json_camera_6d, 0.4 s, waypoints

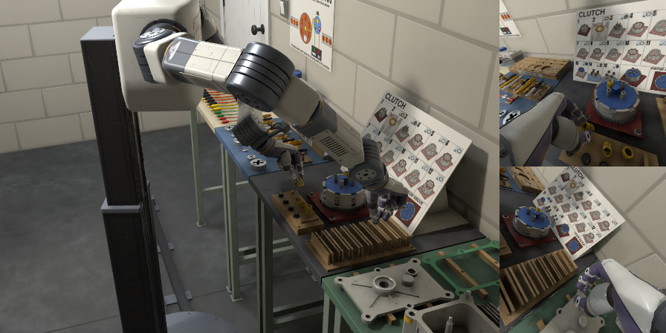R 308 119 1318, 3 88 47, 72 -34 60, 10, tips 15 34 124, 23 59 125, 6 59 126, -10 40 66, -21 39 59. L 142 34 1638, 39 91 16, -54 37 -76, 5, tips 15 -32 124, 16 -60 126, 7 -44 64, -10 -42 58, -22 -41 53. Base. Camera 1746, -2 -89 -46
{"right": {"position": [0.308, 0.119, 1.318], "rotation": [-0.689, -0.321, 0.650, 0.724, -0.341, 0.599], "gripper": 0.010, "thumb": [0.015, 0.034, 0.124], "index": [0.023, 0.059, 0.125], "middle": [0.006, 0.059, 0.126], "ring": [-0.010, 0.040, 0.066], "little": [-0.021, 0.039, 0.059]}, "left": {"position": [0.142, 0.034, 1.638], "rotation": [0.745, -0.214, -0.632, -0.538, 0.367, -0.758], "gripper": 0.005, "thumb": [0.015, -0.032, 0.124], "index": [0.016, -0.060, 0.126], "middle": [0.007, -0.044, 0.064], "ring": [-0.010, -0.042, 0.058], "little": [-0.022, -0.041, 0.053]}, "base": [0.000, 0.000, 0.000]}

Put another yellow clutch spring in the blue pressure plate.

{"right": {"position": [0.309, 0.119, 1.318], "rotation": [-0.689, -0.321, 0.650, 0.724, -0.341, 0.599], "gripper": 0.010, "thumb": [0.016, 0.035, 0.124], "index": [0.023, 0.059, 0.125], "middle": [0.006, 0.059, 0.126], "ring": [-0.010, 0.040, 0.066], "little": [-0.021, 0.039, 0.059]}, "left": {"position": [0.216, -0.010, 1.618], "rotation": [0.884, 0.173, -0.434, -0.465, 0.408, -0.786], "gripper": 0.000, "thumb": [0.015, -0.040, 0.122], "index": [0.016, -0.053, 0.124], "middle": [0.007, -0.044, 0.065], "ring": [-0.011, -0.042, 0.057], "little": [-0.021, -0.041, 0.053]}, "base": [0.000, 0.000, 0.000]}
